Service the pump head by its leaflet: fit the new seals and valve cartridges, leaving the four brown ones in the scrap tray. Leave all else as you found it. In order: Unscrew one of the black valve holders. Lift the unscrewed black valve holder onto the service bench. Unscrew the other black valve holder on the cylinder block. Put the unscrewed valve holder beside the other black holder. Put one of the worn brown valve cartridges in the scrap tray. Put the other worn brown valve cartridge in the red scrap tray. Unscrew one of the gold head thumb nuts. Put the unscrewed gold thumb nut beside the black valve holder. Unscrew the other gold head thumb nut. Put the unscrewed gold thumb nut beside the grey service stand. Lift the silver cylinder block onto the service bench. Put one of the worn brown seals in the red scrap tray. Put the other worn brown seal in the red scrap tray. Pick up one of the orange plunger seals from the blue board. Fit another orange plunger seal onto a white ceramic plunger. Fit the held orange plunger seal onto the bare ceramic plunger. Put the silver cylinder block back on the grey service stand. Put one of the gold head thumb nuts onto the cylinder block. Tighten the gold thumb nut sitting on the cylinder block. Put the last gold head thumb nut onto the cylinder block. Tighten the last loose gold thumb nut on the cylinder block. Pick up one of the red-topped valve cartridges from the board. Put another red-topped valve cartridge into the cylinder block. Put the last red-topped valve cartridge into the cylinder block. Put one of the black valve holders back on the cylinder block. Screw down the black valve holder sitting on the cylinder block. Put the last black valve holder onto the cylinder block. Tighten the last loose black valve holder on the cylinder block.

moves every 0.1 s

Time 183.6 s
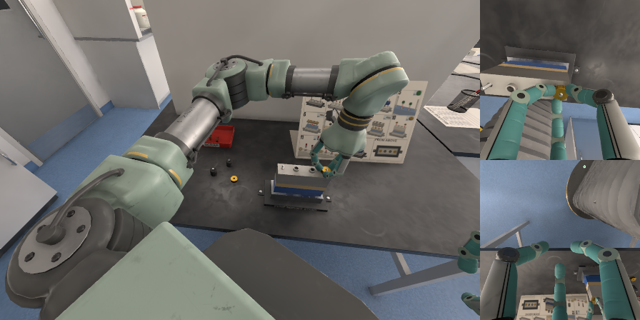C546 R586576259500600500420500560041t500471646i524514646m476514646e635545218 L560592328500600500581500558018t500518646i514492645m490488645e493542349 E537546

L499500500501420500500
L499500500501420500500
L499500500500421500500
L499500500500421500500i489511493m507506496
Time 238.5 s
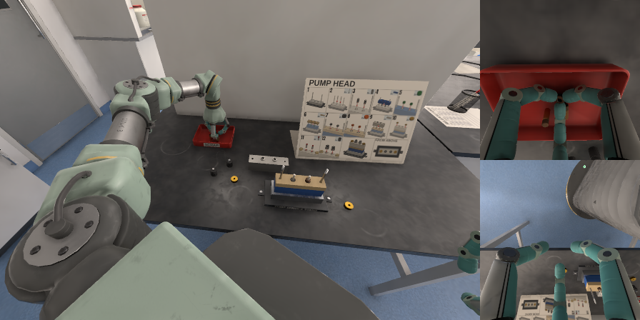C546 R586576259500600500420501560041t500471646i524514646m476514646e635545218 L473627411500600500592500540011t500513632i512493632m489493632e435555352 E537546

hold
Lt500499500m502502499
Li499501500m501501500
Lt500501500i501500500m499500500
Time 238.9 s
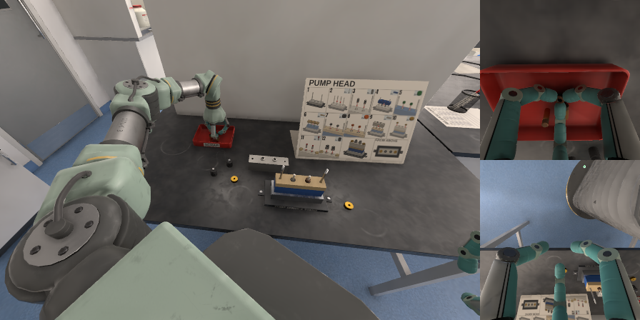C546 R586576259500600500420501560041t500471646i524514646m476514646e635545218 L473627411500600500592500540011t500514632i512493632m488494632e434555352 E537546

Lt500502500i502499500m498499500
Lt500503500i503498500m497498500
Lt500504500i504498500m496497500
Lt500505500i505497500m495497500
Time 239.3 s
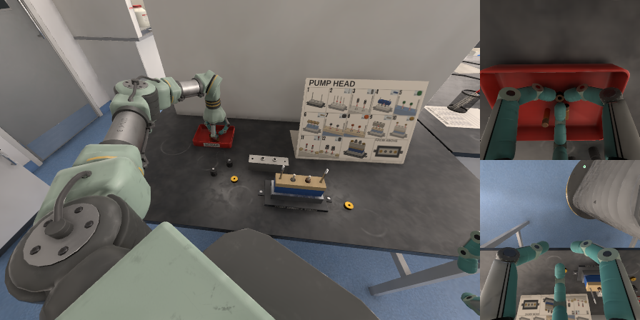C546 R586576259500600500420501560041t500471646i524514646m476514646e635545218 L473627411500600500592500540017t500517632i515492633m486492632e434555352 E537546

Lt500504500
Lt500503500
hold
L500497498
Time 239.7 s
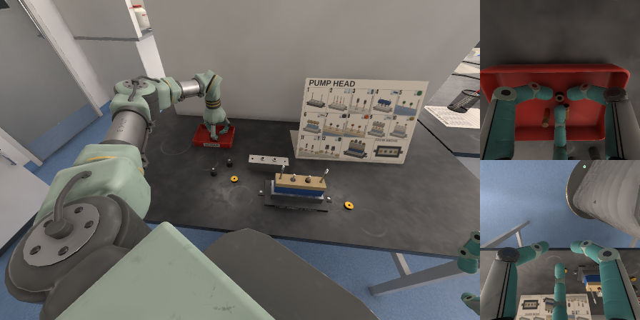C546 R586576259500600500420501560041t500471646i524514646m476514646e635545218 L473627411500600500592500540026t500521632i519490633m482490632e434555352 E537546

L499491499
L499482499
L501467498
L504455495
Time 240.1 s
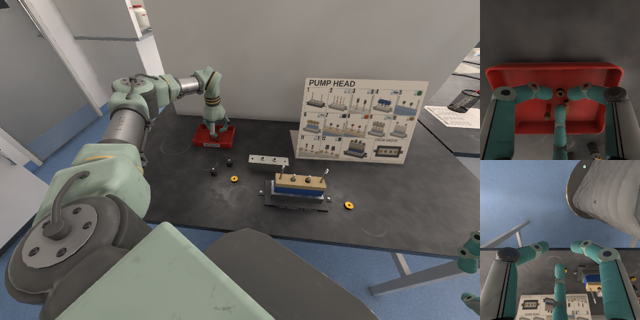C546 R586576259500600499420501560041t500471646i524514646m476514646e635545218 L473623411500600500592500540026t500521632i519490633m482490632e434553352 E537546

L517452482
L532457466
L545465452
L552471444
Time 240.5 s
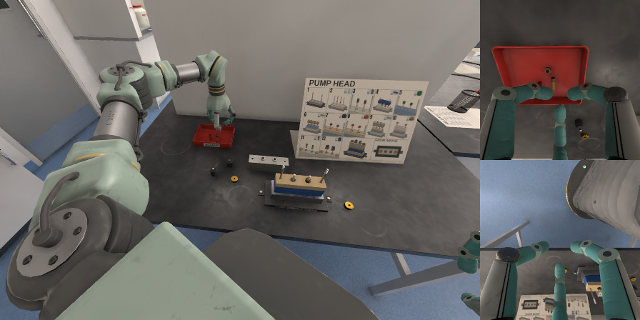C546 R586576259500600499420501560041t500471646i524514646m476514646e635545218 L481609403500600501592500540026t500521632i519490633m482490632e432546351 E537546

L554475441
L555477439
L556478440
L557480440
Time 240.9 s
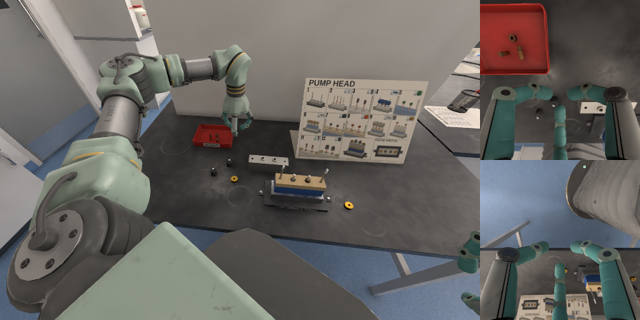C546 R586576259500600499420501560041t500471646i524514646m476514646e635545218 L499602384500600501592500540026t500521632i519490633m482490632e435542352 E537546

L557481439
L556482438
L556481437
L558481438
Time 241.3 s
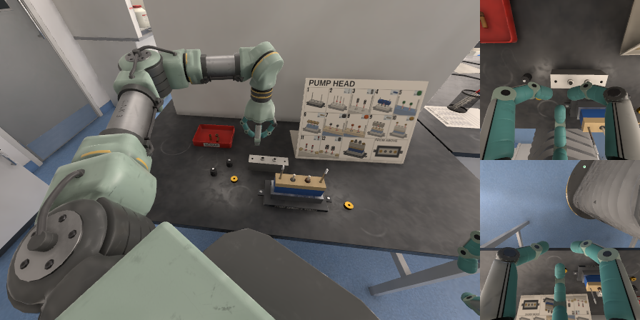C546 R586576259500600499420501560041t500471646i524514646m476514646e635545218 L517596365500600501592500540026t500521632i519490633m482490632e447539354 E537546

L558480438
L558479438
L556479438
L555480439
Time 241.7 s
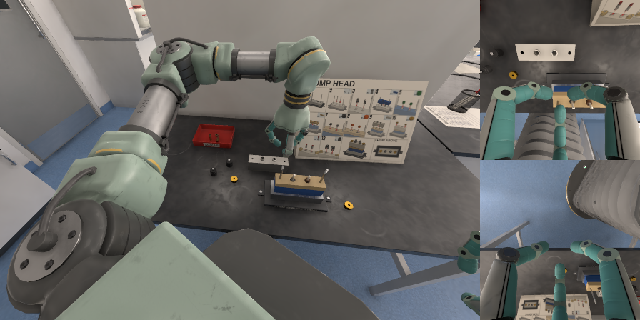C546 R586576259500600500420500560041t500471646i524514646m476514646e635545218 L536590345500600501592500540026t500521632i519490633m482490632e466535354 E537546

L548496446
L538518457
L524537473
L512546487
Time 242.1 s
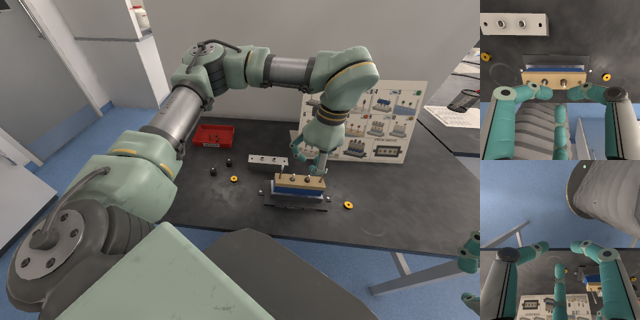C546 R586576259500600500420500560041t500471646i524514646m476514646e635545218 L550593331499600501592500540026t500521632i519490633m482490632e482537351 E537546

L504542496
L499533498
L498520499
hold
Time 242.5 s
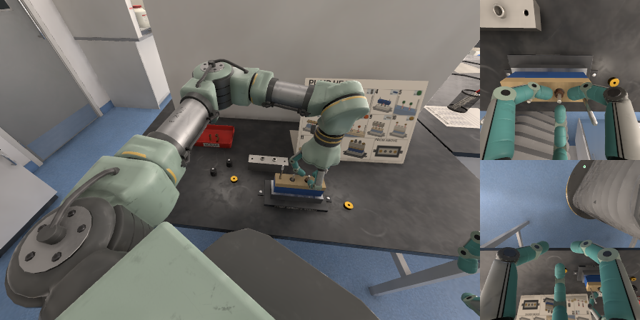C546 R586576259500600500420500560041t500471646i524514646m476514646e635545218 L551605329500600500592500540026t500521632i519490633m482490632e484545352 E537546

hold
hold
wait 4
L498499500
hold
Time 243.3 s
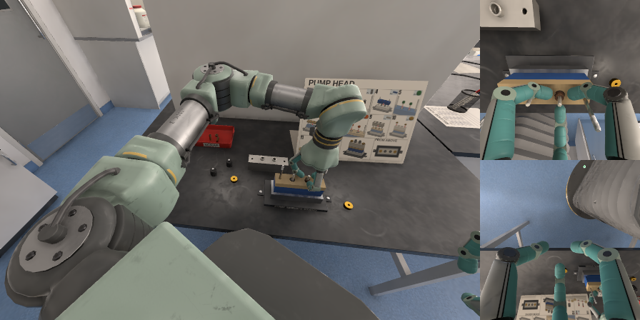C546 R586576259500600500420500560041t500471646i524514646m476514646e635545218 L551606329500600500592500540026t500521632i519490633m482490632e484546352 E537546

hold
hold
L499501500i499500500
L499503500
L499504499
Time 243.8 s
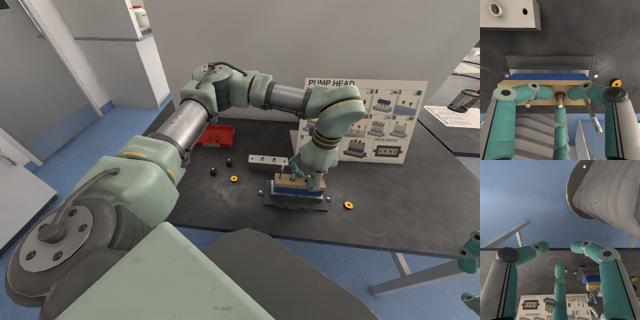C546 R586576259500600500420500560041t500471646i524514646m476514646e635545218 L551606330500600500592500540026t500521632i518490633m482490632e484546352 E537546

L499504499t500499500
hold
hold
Lt500496500i497502500m503502500
Li496502501m504502501
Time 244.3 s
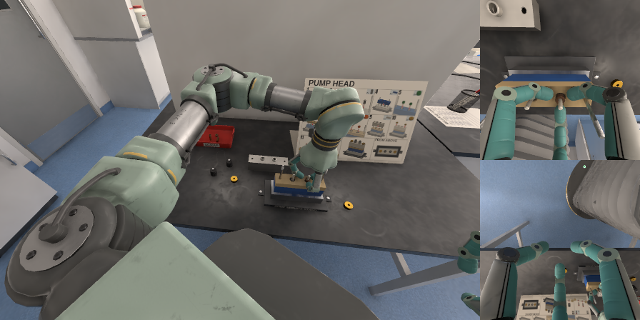C546 R586576259500600500420500560041t500471646i524514646m476514646e635545218 L551607330500600500592500540025t500520632i518490632m482490632e484546352 E537546

Lt500496501
Lt500497501i496502501m504502501
Lt500497500i496502500m504502500
L499500500t500496500i496502500m504502500
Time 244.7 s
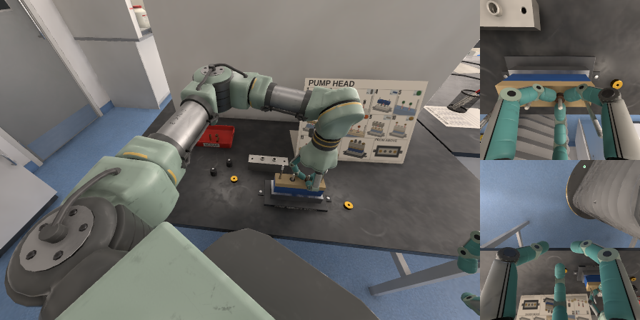C546 R586576259500600500420500560041t500471646i524514646m476514646e635545218 L551607330500600500592500540014t500515632i513493632m487492632e484546352 E537546

L499498499t500496500i496502500m504502500
L499496499t500500499i499501499m502501499
L499493499t500500499i498501498m502501498
L499489499t500500498
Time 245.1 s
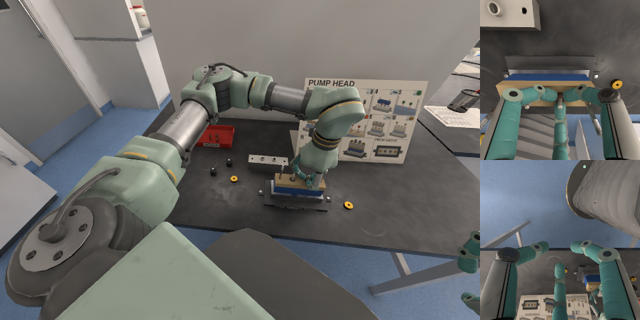C546 R586576259500600500420500560041t500471646i524514646m476514646e635545218 L551606329500600500592500540011t500514632i512493633m488493633e484546352 E537546

L499486499
L498485499
L499485499
L499486499
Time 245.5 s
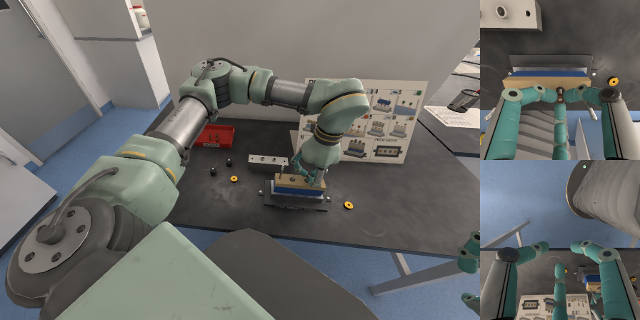C546 R586576259500600500420500560041t500471646i524514646m476514646e635545218 L550602329500600500592500540011t500514632i512493632m488493632e484543352 E537546

L499487499t500499500
Li498501499
hold
hold
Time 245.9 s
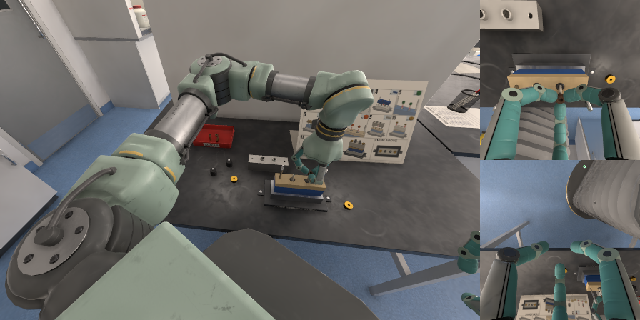C546 R586576259500600500420500560041t500471646i524514646m476514646e635545218 L551600329500600500592500540011t500514632i512493632m488493632e484541352 E537546

L499498500
hold
hold
L499489499500501500500
L499479499500502500500
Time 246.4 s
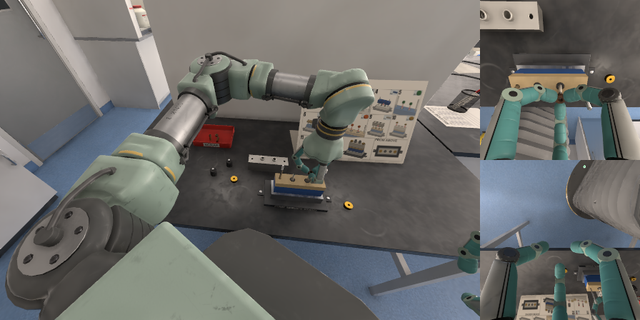C546 R586576259500600500420500560041t500471646i524514646m476514646e635545218 L551598329500600500592500540011t500514632i512493632m488493632e484541351 E537546

L498463499500504500500
L494454501500506500500e496474496
L480459515500508500500
L464473531500510500500
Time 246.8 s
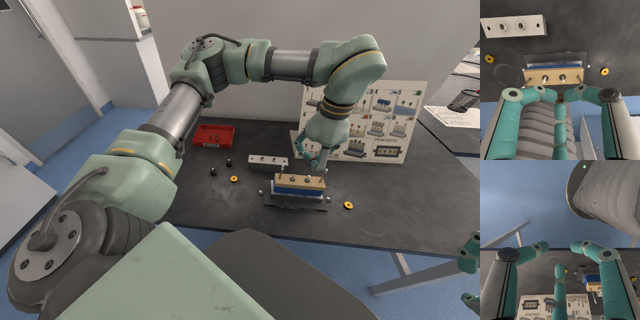C546 R586576259500600500420500560041t500471646i524514646m476514646e635545218 L548586332500600500594500533011t500514632i512493632m488494632e481533351 E537546

L450494545500510500500
L442509552500510500500
L438519554500509500500
L438523555500509500500
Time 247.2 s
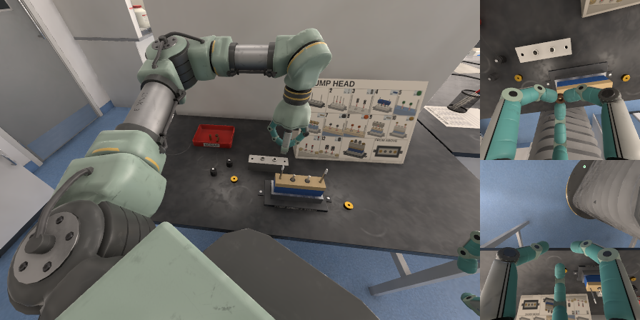C546 R586576259500600500420500560041t500471646i524514646m476514646e635545218 L530588348500600500597500523011t500514632i512493632m488494632e463533353 E537546

L439523555500509500500
L439523554500509501500
L440523553501509501500
L440524552501508500500i498502499
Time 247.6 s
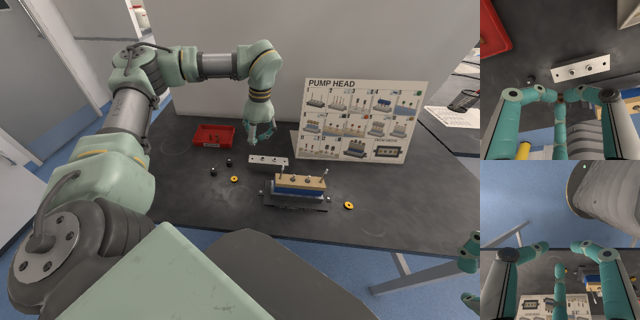C546 R586576259500600500420500560041t500471646i524514646m476514646e635545218 L511596366500600500599500513011t500514632i512493632m488494632e443538353 E537546

L440524552501509500500
L440524553500509500500
L439523553500509500500
L439522552500509500500
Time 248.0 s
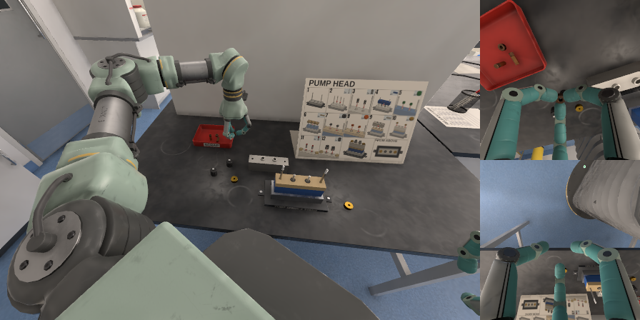C546 R586576259500600500420500560041t500471646i524514646m476514646e635545218 L492604383500600499600500503011t500515632i512494632m488494632e430542350 E537546

L439521552501509500500
L441520552501509501500
L444519550501508501500
L449519545501507501500
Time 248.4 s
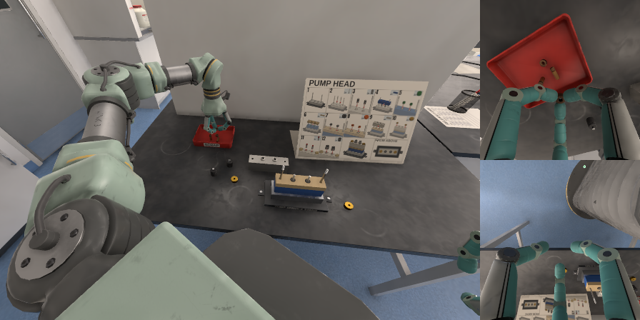C546 R586576259500600500420500560041t500471646i524514646m476514646e635545218 L473611400500600499600500494011t500515632i512494632m489494632e425546349 E537546

L461520533501506500500
L475521521501505500500
L487515510
L495508503
